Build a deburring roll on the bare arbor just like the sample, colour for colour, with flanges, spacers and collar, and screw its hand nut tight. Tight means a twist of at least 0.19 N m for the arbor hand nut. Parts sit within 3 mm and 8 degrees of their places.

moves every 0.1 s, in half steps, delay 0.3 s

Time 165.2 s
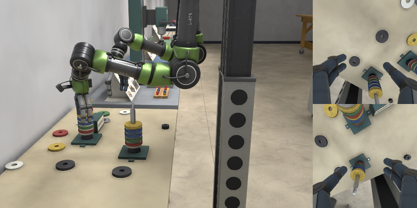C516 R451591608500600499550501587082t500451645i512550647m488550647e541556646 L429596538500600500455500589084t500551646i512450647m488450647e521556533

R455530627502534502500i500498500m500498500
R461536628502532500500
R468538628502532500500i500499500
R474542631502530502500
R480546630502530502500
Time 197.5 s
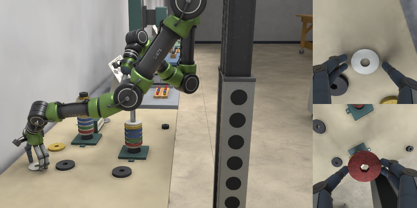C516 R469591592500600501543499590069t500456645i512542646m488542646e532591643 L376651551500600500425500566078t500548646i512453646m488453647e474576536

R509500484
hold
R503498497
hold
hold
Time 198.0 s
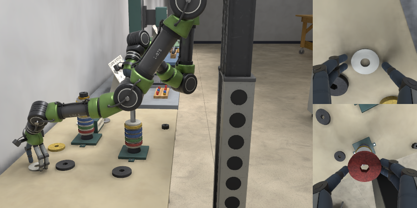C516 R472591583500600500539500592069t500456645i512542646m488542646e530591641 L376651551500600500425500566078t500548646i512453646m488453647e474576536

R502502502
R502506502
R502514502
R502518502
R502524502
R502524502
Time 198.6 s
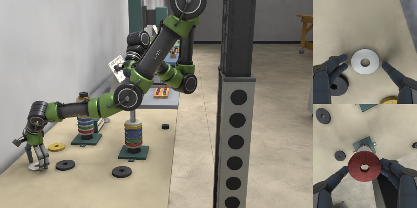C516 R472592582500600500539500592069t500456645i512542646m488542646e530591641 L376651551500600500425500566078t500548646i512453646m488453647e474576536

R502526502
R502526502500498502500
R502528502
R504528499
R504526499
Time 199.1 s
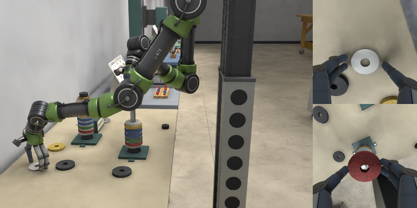C516 R472596582501600500539500592069t500456645i512542646m488542646e532591643 L376651551500600500425500566078t500548646i512453646m488453647e474576536

R504526499
R502526502
R502528502
R504538501
R504544501
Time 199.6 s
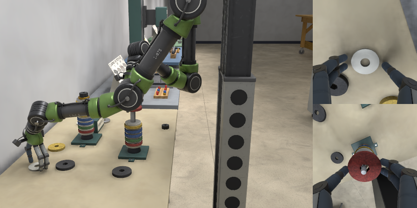C516 R472602582500600500539500592069t500455645i512542646m488541646e535591646 L376651551500600500425500566078t500548646i512453646m488453647e474576536

R504544501
R504540501 L502498502
R502530502
R502522502
R502514502
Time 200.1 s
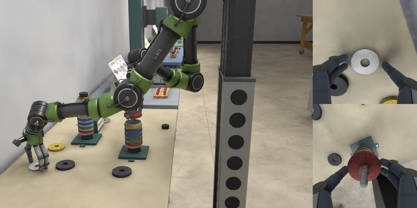C516 R472610582500600500539500592069t500455645i512541646m488541646e539591648 L376651551500600500425500566078t500548646i512453646m488453647e474576536

hold
hold
hold
hold
Rt500506500i500495500m500496500
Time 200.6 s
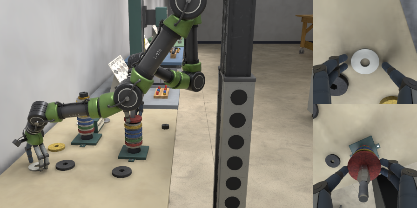C516 R472614582500600500539500592069t500455645i512541646m488541646e540590650 L376651551500600500425500566078t500548646i512453646m488453647e474576536

Rt500501500i500499500m500500501
Rt500499500i500502500m500502500
Rt500497500i500503500m500503500
Rt500497500i500504500m500504499
R502500502t500492500i500509500m500509500
Rt500491500i500510500m500510500
Rt500495500
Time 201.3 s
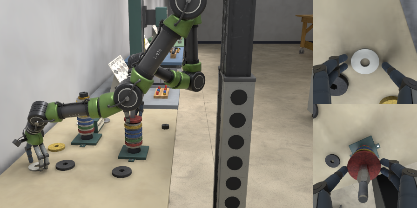C516 R472614582500600500539500592074t500452645i512543646m488543647e540590650 L376651551500600500425500566078t500548646i512453646m488453647e474576536

hold
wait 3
Lt500496500i500505500m500505500
hold
Lt500496500i500505500
Lt500496500i500505500m500505500
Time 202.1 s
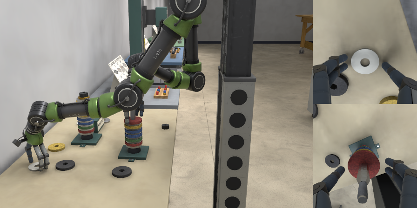C516 R472614582500600500539500592092t500445645i512554647m488554647e540590650 L376651551500600500425500566078t500548646i512453646m488453647e473576536

Lt500495500i500505500m500505500
Li500505500m500505500
Lt500495500i500505500m500505500
Lt500495500i500505500m500505500
Lt500495500i500505500m500505500
Lt500500499i500505500m500501500
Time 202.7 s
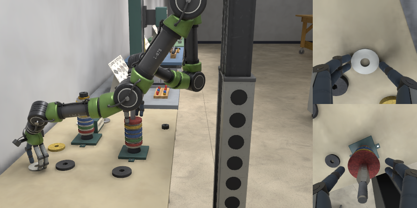C516 R472614582500600500539500592092t500445645i512554647m488554647e540590650 L376651551500600500425500566062t500540646i512461647m488461647e473576536

Lt500501500i500505500
Li500505500m500499500
Li500505500
Li500505500
Li500505500
Li500505500
Li500505500
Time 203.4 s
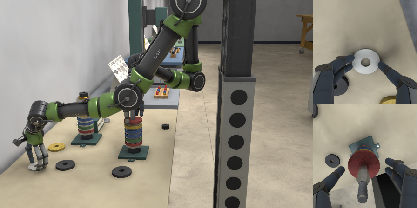C516 R472614582500600500539500592092t500445645i512554647m488554647e540590650 L376651551500600500425500566055t500539646i512469647m488464647e473576536

Li500506500
hold
Lt500498499i500502499m500502499
Lt500492498i500505498m500506499
Lt500487498i500509498m500509499
Lt500486498i500511498m500510499
hold
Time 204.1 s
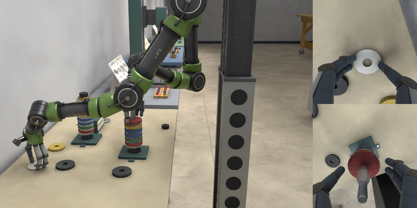C516 R472614582500600500539500592092t500445645i512554647m488554647e540590650 L376651551500600500425500566052t500538645i512473647m488465646e473576536

L502500500i500512497
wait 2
L502498500
L502496500
L502494500
L502492502
L502488502
L502486502
L502484502
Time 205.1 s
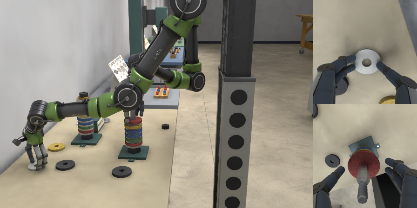C516 R472614582500600500539500592092t500445645i512554647m488554647e540590650 L376651551500600500425500566046t500535645i512472647m488471646e473576536

L502484500
L502486500
hold
L502492502
hold
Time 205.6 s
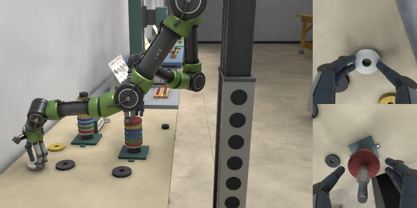C516 R472614582500600500539500592092t500445645i512554647m488554647e540590650 L376649551500600500425500566046t500535645i512472647m488471646e474577536

hold
hold
R502498500
R502488500e498490498 L502488500e498486498
R502472500e498474498 L502472500e498470498
R502456500e500456498 L500456500e498454498
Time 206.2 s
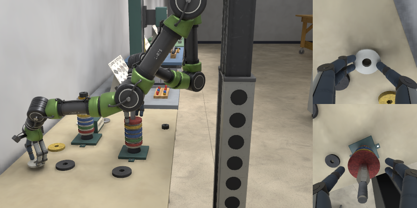C516 R472614582500600500539500592092t500445645i512554647m488554647e540590650 L376647551500600500425500566046t500535645i512472647m488471646e474577536

R504452501e500450500 L502450500e496448501
R504460501e500458500 L502458500e498456500
hold
L502488502
hold
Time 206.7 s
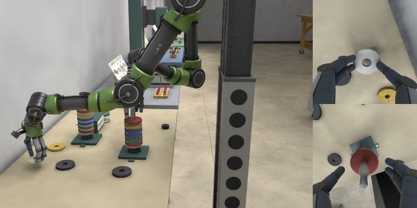C516 R472608582500600500539500592092t500445645i512554647m488554647e540585650 L376642551500600500425500566046t500535645i512472647m488471646e474571536

hold
R500488500 L502492500
R502478500 L502488502
R502458502 L502478502
R501438504500502500500 L505468505
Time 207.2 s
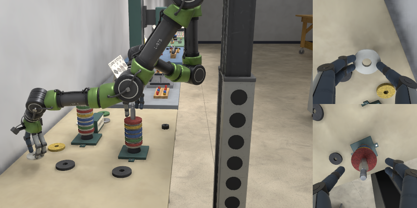C516 R472606582500600500539500592092t500445645i512554647m488554647e541582650 L376639551500600500425500566046t500535645i512472647m488471646e474568536

R494418520500504500500 L512456509500502500500
R486410538500506500500i500501500m500501500 L522448516500506500500
R475428569500510500500 L532442524500510500500
R466454596502514500500t500499500 L542436533500512500500
R460482614502516500500 L554436541500514500500
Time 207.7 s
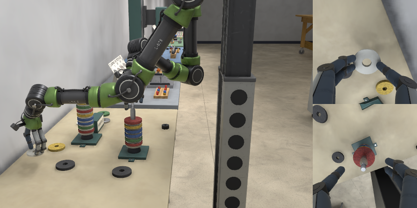C516 R472597583500600500539500592092t500445645i512554647m488554647e538582647 L376635552500600500425500566046t500535645i512472647m488471646e476569536

R460500622502518500500 L564434547500516500500
R458512624502518500500 L571436550500518500500
R457518625502520500500 L573436549500518500500
R457522625502522500500 L572436547500520498500
R454524623502522500500 L574438545502520498500
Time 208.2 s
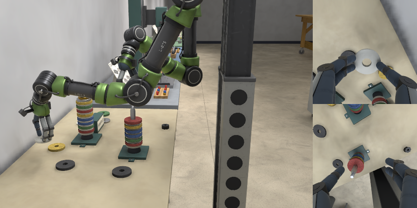C516 R465588601500600499548500588093t500444645i512554647m488554647e537582646 L385623558500600500431500572046t500535645i512472647m488471646e483573537

R454526623502524502500 L576438544502520498500
R452526622502524502500 L579440542500520498500
R454528621502526502500 L581440541500520498500
R454528621502526502500 L583442539500522500500
R454530621502526502500 L587446538502522500500
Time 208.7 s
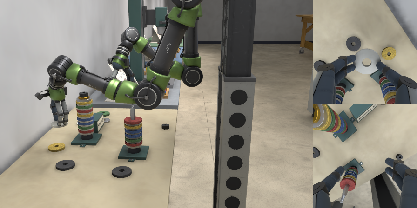C516 R455592626501600499560500580093t500444645i512554647m488554647e538582644 L399610568500600500441500581046t500535645i512472647m488471646e492577539

R454530621502526500500 L588448533502522498500
R454532621502526500500 L591452531500524498500
R454532623502526500500 L593456528500524498500
R454532623502526502500 L596462525500526498500
R454534621502526502500 L599466523500526498500
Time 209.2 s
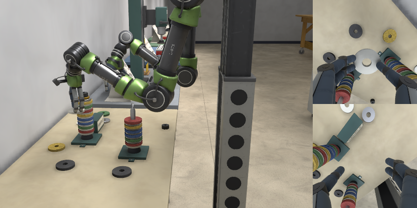C516 R445598650500600499573500568093t500444645i512554647m488554647e532582644 L416599576499600500453499588046t500535645i512472647m488471646e500579540

R453538619502524502500 L603472520500526500500
R452544615502524502500 L604478515500526500500
R451554612502522502500 L607484511502526500500
R452564605502522502500 L606488507502528498500
R453572599502520502500 L607492502500528498500
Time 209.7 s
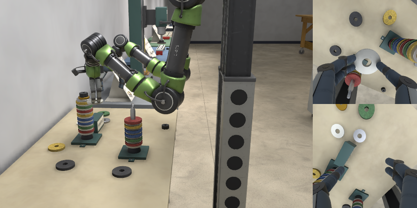C516 R436604675501600499584500554093t500444645i512554647m488554647e522582649 L435591581499600500470500595046t500535645i512472647m488471646e509581539

R452578595502518500500 L604496497500528498500
R453580591502518500500 L595498493500526498500
R454582588502518502500 L584498491502524498500
R459586581502516502500 L570498492502520498500
R463590572502514502500 L557498491500516500500
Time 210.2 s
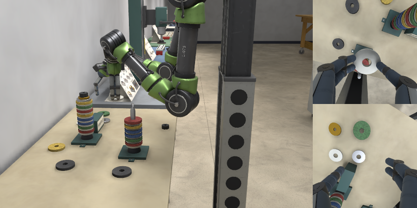C516 R426617696501600499591500541093t500444645i512554647m488554647e512579657 L456589583499600500488500599046t500535645i512472647m488471646e522582534

R472592556502510502500 L541498493500512500500
R480590539502508502500 L530498495
R486582522 L518500496
R492574510
R497560503
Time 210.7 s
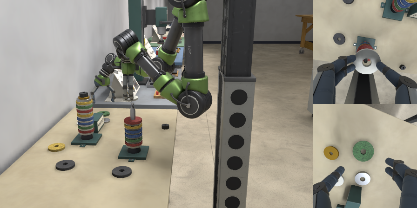C516 R418635712501600499595499531093t500444645i512554647m488554647e503575666 L469589581500600500502500600046t500535645i512472647m488471646e532582529

R500548500
R502534500
R502522498
R502512498
R502504498
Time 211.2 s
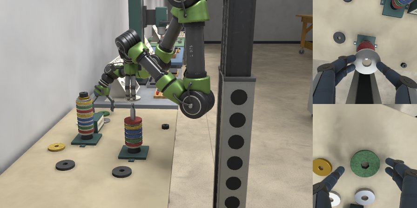C516 R416649716501600500596499529093t500444645i512554647m488554647e499572670 L471589581500600500503500600046t500535645i512472647m488471646e533582529

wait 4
R502496498
R501496496 L502500498
hold
hold
hold
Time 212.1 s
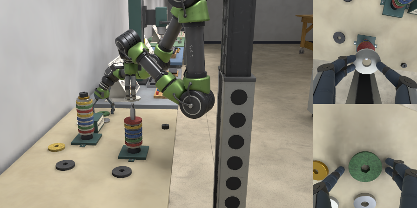C516 R416653716500600500596500529093t500444645i512554647m488554647e498572670 L471589581500600500503500600046t500535645i512472647m488471646e533582529

L502502498
L502508498
L502514498
L502520498
L503522497
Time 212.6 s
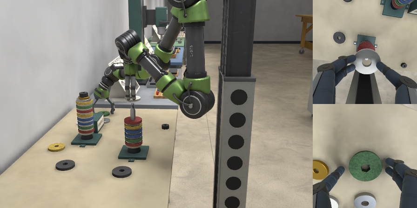C516 R416652715500600500596500529093t500444645i512554647m488554647e498572670 L471589581500600500503500600046t500535645i512472647m488471646e533582529

L503524497
L503526497
L503528497
L502526498
L502526498
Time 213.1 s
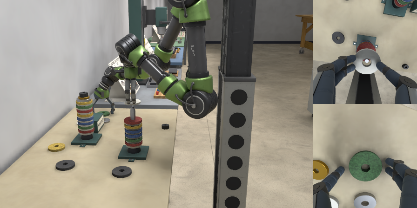C516 R416652715500600500596500529093t500444645i512554647m488554647e498572670 L471593581500600500503500600046t500535645i512472647m488471646e536581527

L502526498
L502528500
L502536500
L502544500
L503542497
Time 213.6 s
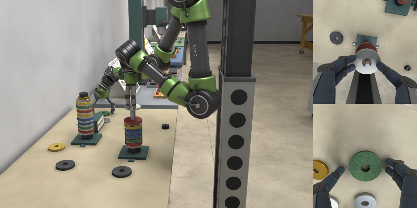C516 R416652715500600500596500529093t500444645i512554647m488554647e498572670 L471599581500600500503500600046t500535645i512472647m488471646e539581526

L503536497
L503526497
L502520498
hold
hold
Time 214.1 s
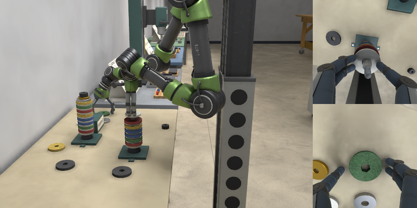C516 R416652715500600500596500529093t500444645i512554647m488554647e498572670 L471607581500600500503500600046t500535645i512472647m488471646e542580524

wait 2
Lt500491498i500509498m500503499
Lt500501500i500497500m500493501
Lt500512501i500483500m500483501
Lt500516501i500479500m500479501
Lt500515500
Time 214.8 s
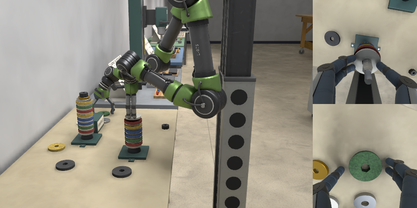C516 R416652715500600500596500529093t500444645i512554647m488554647e498572670 L471609581500600500503500600046t500535645i512472647m488471646e543580523

Lm500492499
Li500496499
Lt500501500
hold
hold
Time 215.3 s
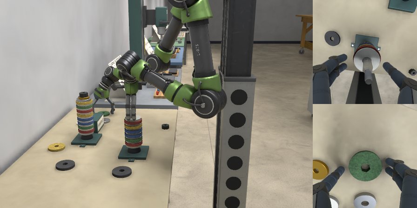C516 R416652715500600500596500529093t500444645i512554647m488554647e498572670 L471609581500600500503500600083t500551645i512451647m488451647e543580523

Rt500501500i500499500m500499500
Rt500505500i500496500m500496500
Rt500503500m500497500
Rt500503500i500498500
Rt500507500i500494500m500494500
Rt500503500i500498500m500498500
Rt500506500i500495500m500495500
Rt500505500i500495500m500495500
Rt500505500i500495500
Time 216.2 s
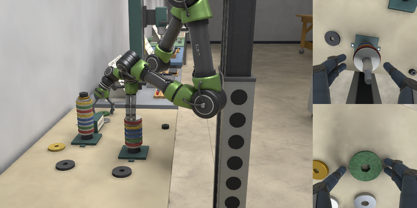C516 R416652715500600500596500529084t500449645i512550647m488551647e498572670 L471609581500600500503500600084t500551645i512450646m488450646e543580523

Rt500505500i500495500m500495500
Rt500501500i500495500m500495500
Ri500499500m500499500
Rt500505500i500497500m500497500
Rt500510499i500495500m500495500
Rt500512499i500493500m500493500
Ri500492500
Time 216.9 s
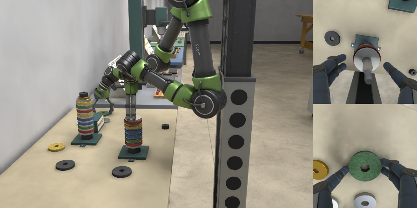C516 R416652715500600500596500529071t500456645i512544647m488544647e498572670 L471609581500600500503500600084t500551645i512450646m488450646e543580523

Rt500511499i500490499m500491499
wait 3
R502494498 L503492497
R502488498 L503480497
R502476498 L502458500
R503464497 L500438498m500499500
R505448495 L491414496
R506434492 L478402486500496500500t500502500i500497500m500497500
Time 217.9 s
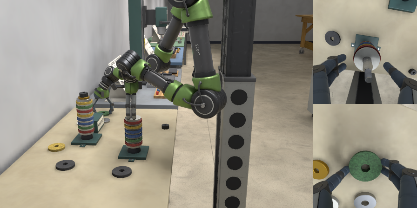C516 R415652715500600500596500529069t500457645i512543646m488543646e498572670 L471608581500600500503500600084t500551645i512450646m488450646e543580523

R512420481500498500500 L447418473500490500500
R519412467500494500500 L417446457500484500500t500504500i500496500m500496500
R529410448500490500500 L394478448500480498500
R536412432500488500500 L383500447500478498500i500498500
R542416421498486498500 L377518456498476500500
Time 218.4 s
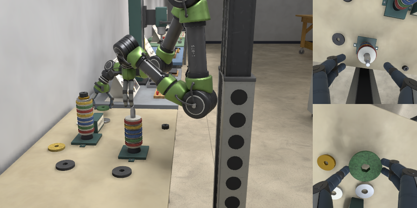C516 R416642714500600500596500530069t500457645i512543646m488543646e501574668 L468592579500600501501499600087t500553646i512448646m488448647e534582529

R545418416498484498500 L376530469498474502500t500501500i500499500
R545420416500484498500 L375542483498472502500
R545422416500484498500 L375550493498472502500
R544424414500484498500 L377554501500472502500
R545428410498482500500 L376554506500472502500
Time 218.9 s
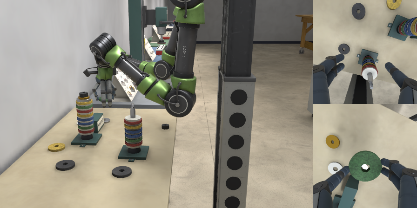C516 R423624702500600500593500537069t500457645i512543646m488543646e510578660 L445592571501600501486500599093t500556646i512446646m488446647e518582535

R546436403498480500500 L377556509500472502500
R547444399498478500500 L380560515498472502500
R546456393500476498500 L389566527498476502500
R545464389500474498500 L397572542498480502500
R546468387498472498500 L407580558501482504500
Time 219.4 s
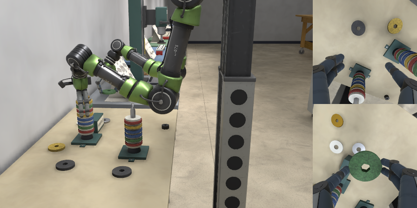C516 R431610684499600501588500548069t500457645i512543646m488543646e519581652 L419602571501600500467500594094t500556646i512445646m488446647e503580538

R548470387498472498500 L415584568501484504500
R548470387498472500500 L420586573501486504500
R549470388498474500500 L425584575499488504500
R547468389498474500500 L432586573501490504500
R547468389498474498500 L444588568500492502500
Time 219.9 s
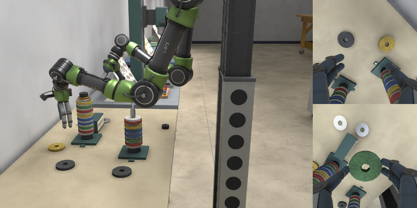C516 R440602662500600501578500563069t500457645i512543646m488543646e528582646 L398617579501600500453500588094t500556646i512445646m488446647e488575542

R546470387498472498500 L459590556
R546470387498472498500 L475588545
R548470387498472500500 L489582531
R548472385500472500500 L497574521
R546476385498474500500 L501562512
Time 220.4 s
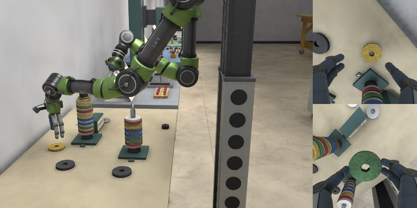C516 R449596640500600500565500576069t500457645i512543646m488543646e535582643 L384634592501600500447501585094t500556646i512445646m488446647e474566550

R546482385498474498500 L503550505
R544488385498474498500 L502536502
R545494383498474498500 L504524501
R545498383498474500500 L502512500
R546500385498476500500
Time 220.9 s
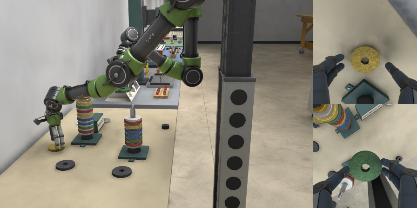C516 R458591617500600501549500587069t500457645i512543646m488543646e538582645 L382649597501600500447500585094t500556646i512445646m488446647e466559555

R542500394498478500500
R536500406498480500500
R529500422498484498500
R524500435498486498500
R518500455
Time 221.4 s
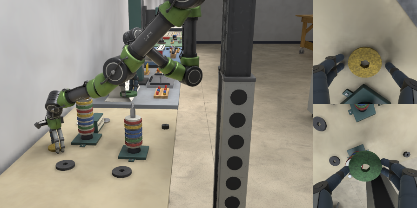C516 R467590595500600501534499594069t500457645i512543646m488543646e536582645 L382653597501600500447500585094t500556646i512445646m488446647e464557555

R511500469498492500500
R509500484500496500500
hold
hold
hold
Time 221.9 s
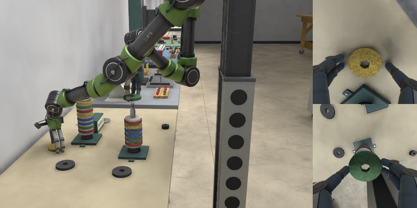C516 R471590583500600500525500597069t500457645i512543646m488543646e533582643 L382653597500600500447500585094t500556646i512445646m488446647e464557555

hold
hold
hold
R502500500 L502496502
hold
hold
R502500502
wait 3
R504504499
R504508499
R504514499
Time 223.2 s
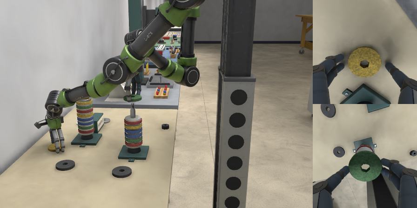C516 R472590582500600500524500597069t500457645i512543646m488543646e532582643 L382652597500600500447500585094t500556646i512445646m488446647e464557556

R502518500
R502522502
R502524502
R502526500
R502528500
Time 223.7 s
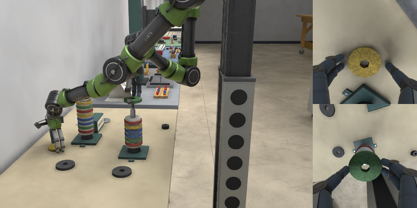C516 R472593582500600500524500597069t500457645i512543646m488543646e534582644 L382652597500600500447500585094t500556646i512445646m488446647e464557556

R502528500
R502526500
R502526500
R502526500
R502528500
